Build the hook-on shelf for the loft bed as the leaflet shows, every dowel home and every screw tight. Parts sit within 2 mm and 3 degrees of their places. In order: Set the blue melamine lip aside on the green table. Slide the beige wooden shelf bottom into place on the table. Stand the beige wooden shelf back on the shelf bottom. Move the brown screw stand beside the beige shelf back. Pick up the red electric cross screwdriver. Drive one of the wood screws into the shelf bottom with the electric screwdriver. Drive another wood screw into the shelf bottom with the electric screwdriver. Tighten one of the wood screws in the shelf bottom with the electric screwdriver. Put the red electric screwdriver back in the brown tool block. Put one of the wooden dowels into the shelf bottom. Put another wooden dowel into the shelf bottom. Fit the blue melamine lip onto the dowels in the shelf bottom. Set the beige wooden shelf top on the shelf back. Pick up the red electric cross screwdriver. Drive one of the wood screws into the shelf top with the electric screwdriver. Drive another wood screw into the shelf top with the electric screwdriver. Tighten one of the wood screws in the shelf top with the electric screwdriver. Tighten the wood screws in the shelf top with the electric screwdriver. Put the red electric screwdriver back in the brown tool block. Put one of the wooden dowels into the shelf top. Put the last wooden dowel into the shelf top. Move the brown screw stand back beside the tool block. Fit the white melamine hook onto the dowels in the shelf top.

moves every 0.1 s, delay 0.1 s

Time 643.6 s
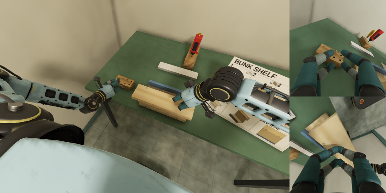C557 R536619319475591534419500441000t518496629i519504630m481505630r481496630e608570250 L462647370540535585588460474016t519516631i519484631m481484631r481516631e395569303 E527556

L517496532503508524500
L521495535503509524500
L522500535503508523500
L521508532502508520500
L516516523502506515500
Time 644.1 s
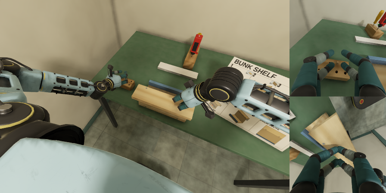C557 R536620319475591534419500441000t518496629i519504630m481505630r481496630e608570250 L469647383537543582593490464016t519516631i519484631m481484631r481516631e400570308 E527556

L510519513501503509500
L505516503
L502509499
hold
hold
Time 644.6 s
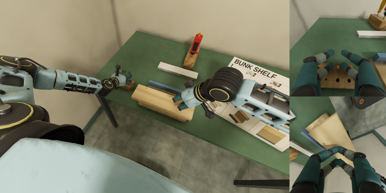C557 R536620319475591534419500441000t518496629i519504630m481505630r481496630e608570250 L472654388536546581592500460016t519516631i519484631m481484631r481516631e406574313 E527556

hold
L500501498
L500503498
L500505498
L500506498
L500506498
